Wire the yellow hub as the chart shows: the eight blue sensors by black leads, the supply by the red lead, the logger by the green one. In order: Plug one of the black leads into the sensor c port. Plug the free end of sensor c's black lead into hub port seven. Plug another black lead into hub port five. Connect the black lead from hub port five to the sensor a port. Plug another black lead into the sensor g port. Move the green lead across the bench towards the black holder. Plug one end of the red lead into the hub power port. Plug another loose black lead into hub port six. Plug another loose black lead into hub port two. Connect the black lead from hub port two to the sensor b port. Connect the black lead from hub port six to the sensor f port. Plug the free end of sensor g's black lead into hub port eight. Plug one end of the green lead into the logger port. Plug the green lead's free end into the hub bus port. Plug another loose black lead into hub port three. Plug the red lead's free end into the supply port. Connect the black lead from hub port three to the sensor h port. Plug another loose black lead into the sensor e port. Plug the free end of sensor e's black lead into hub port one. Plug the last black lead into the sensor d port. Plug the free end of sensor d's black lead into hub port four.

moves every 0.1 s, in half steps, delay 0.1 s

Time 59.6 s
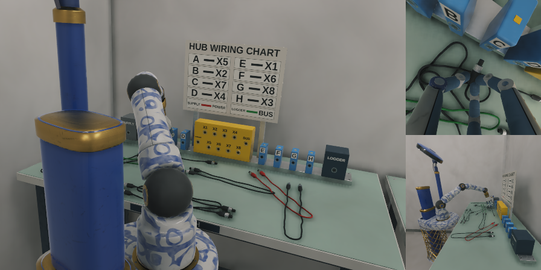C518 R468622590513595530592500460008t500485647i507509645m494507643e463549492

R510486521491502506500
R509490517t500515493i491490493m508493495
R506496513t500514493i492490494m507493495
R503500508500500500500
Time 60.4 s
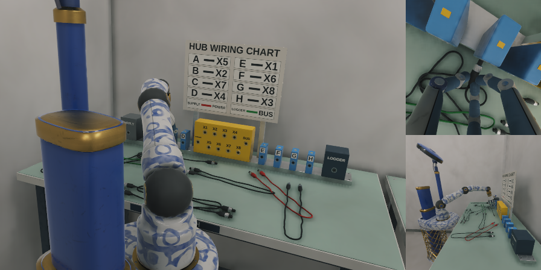C518 R470620595511596525592500460007t500485647i507509645m494507643e469558498

R503498506
Rt500516492i490489492m508492494
Rt500517491i488488491m510491492
R502500502t500519490i486487489m512490491
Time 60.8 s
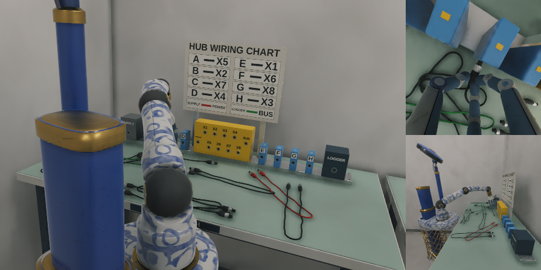C518 R470620595511596525592500460007t500485647i506509644m494506643e469560499

hold
Rt500522488i483485486m515488488
R503498504t500526484i478482481m520485483
R505496505t500527484i477482480m521485482
R505496507
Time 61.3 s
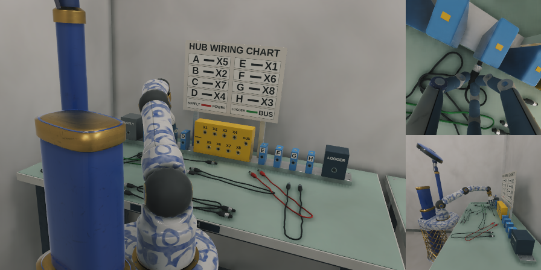C518 R470620595511596525592500460006t500486647i505509644m495506643e469560499

R508496509i478481480
R510496510m521484482
R512498512
R513498516
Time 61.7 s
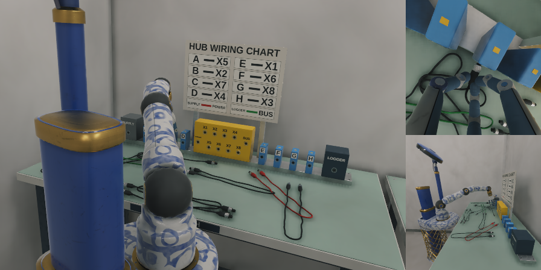C518 R471619596510596525592500460006t500486647i505509644m494506643e471562500

R513496518502502500500t500527483
R515498518
hold
hold
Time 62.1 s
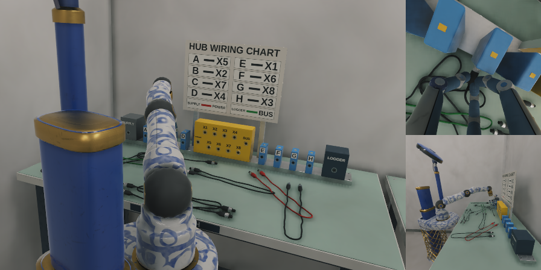C518 R471619597510597524592500460006t500486647i504509644m493506643e473568502

R512498510
R507498505
R502500500
R500500498
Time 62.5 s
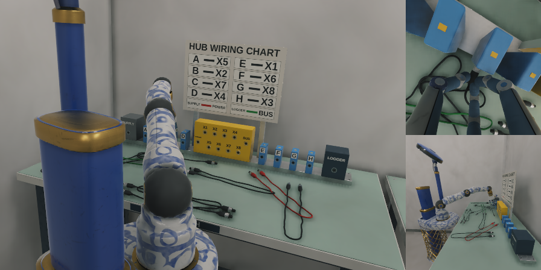C518 R471619597510596524592501460006t500486647i504509644m494506643e473567502

R499500496
hold
R502498498i478481479
hold
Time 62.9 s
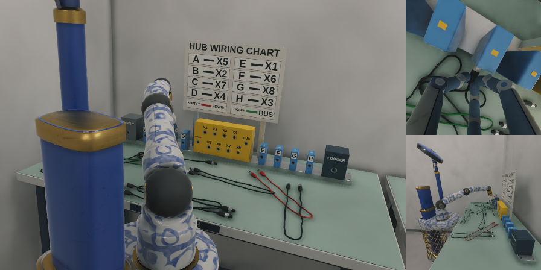C518 R471619597511596525591501459006t500486647i505509644m495506643e471563500

hold
R502498500t500525485i480484482m519486484
R502498502t500512492i492491492m507493494
R500496500t500498498i507500500m492501501
Rt500493500i513504503m486505504
R499490496t500493500i512503503m486505504
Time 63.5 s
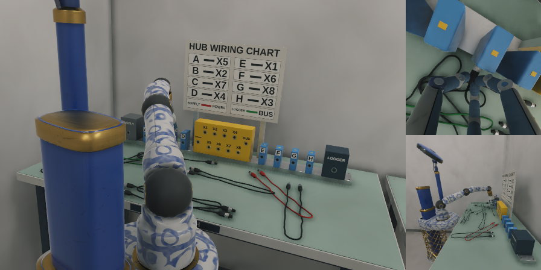C518 R471619597511596525591500459008t500484646i506509644m494506643e471563500

R496484491t500494501i510502503m488505504
R496470487t500498500i505500500m496502501
R499460482498494498500i502500500
R503460483494464489500m501499500
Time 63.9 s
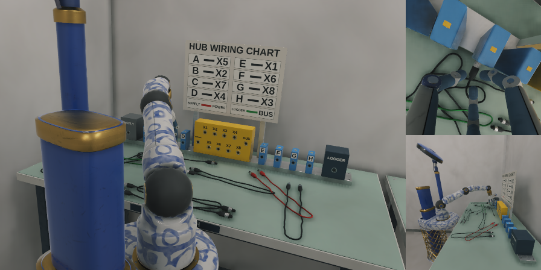C518 R470616595511596525591501459029t500477647i519511647m480512647e470559499

R503466485488432480500
R507472484486416476500
R512474486486412476500
R513476483484412477500
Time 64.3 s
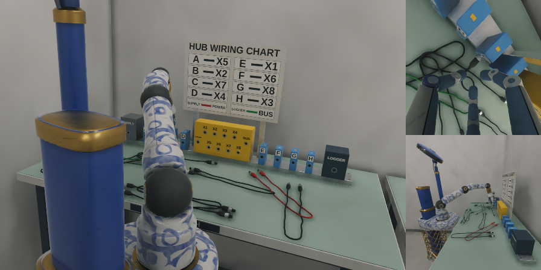C518 R471609592512596523599487499029t500478646i519511647m480511647e471555497

R516478485484410477500
R518482485484412479500
R521484484482414479500
R523486484482412479500
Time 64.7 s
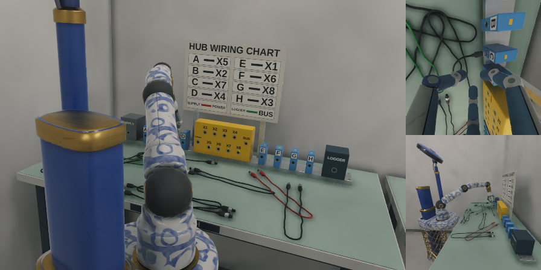C518 R475604589515597521576476560029t500478646i519511647m481511647e473551495

R524488486480410481500
R525492483480410481500
R526494485480412481500
R526494485480412481500
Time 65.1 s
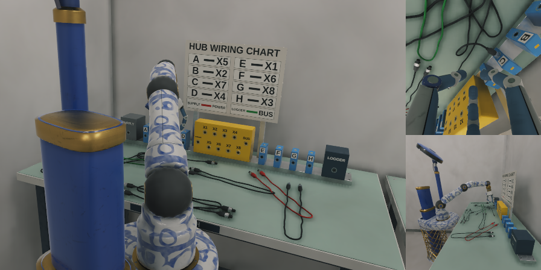C518 R480602585517597517512481597029t500478646i519511647m481511647e476547494

R528498487479412484500e507494495
R528498487479410484500e509492496
R526500487479410484500
R528500487479412484500
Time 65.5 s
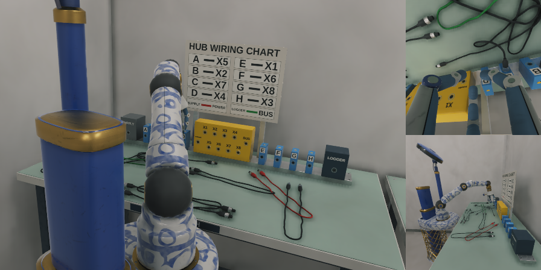C518 R486601582519597514449498586029t500478646i519511647m481511647e479545493

R528502487477412486500
R528502487475412486500
R526502489475412486500
R526504489477412488500
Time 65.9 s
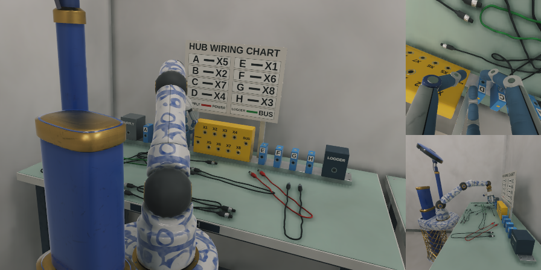C518 R491602580521597511412514545029t500478646i519511647m481511647e482544492

R526504487476412490500
R528506487476412490500
R526508489474410489500
R526510489474412490500
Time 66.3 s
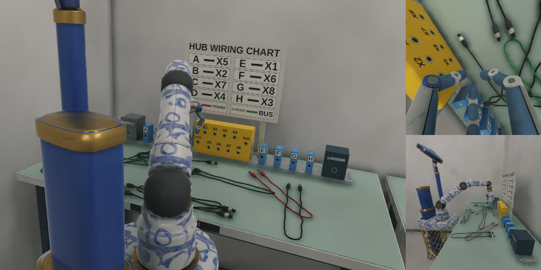C518 R498603577524597507407525473029t500478646i519511647m481511647e487543491

R525512489474412490500
R523516490474412492500
R521518490474414492500
R519520491479430496500
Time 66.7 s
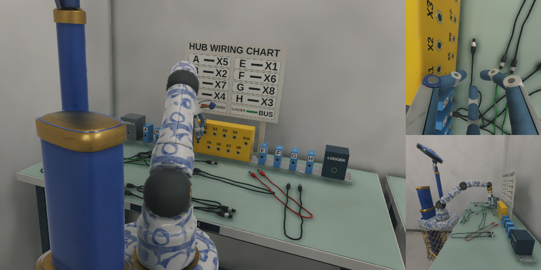C518 R502606575526596505439520424029t500478646i519511647m481511647e490543491

R515522493485450497500
R509526494491474497500
R506526497
R502516500
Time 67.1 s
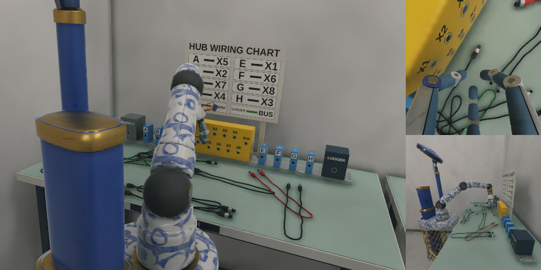C518 R506611574528596503472511404029t500478646i519511647m481511647e493543491

R500506500500500500500
hold
hold
R508510499504500499500
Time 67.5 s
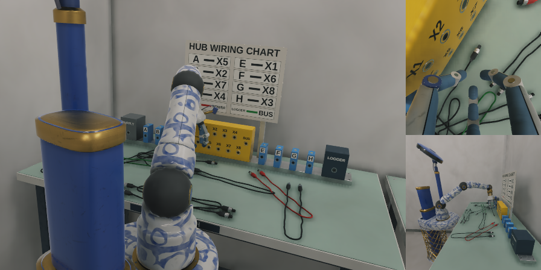C518 R506613574528596503473510404029t500478646i519511647m481511647e493543491

R516522499506502499500
R524538500510504498500
R526550499513504496500
R528556499513504496500
